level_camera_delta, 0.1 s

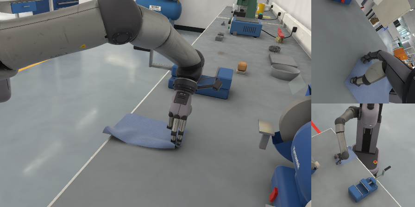R 97 383 586, 0 100 0, -31 0 -95, 56, tips 12 5 105, 19 74 105, 6 73 105, -8 34 55. Camera 1197, 4 45 89, 100 -8 0

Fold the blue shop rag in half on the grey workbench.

R530504487501500499501t500500500i501500500m501502501r500500500
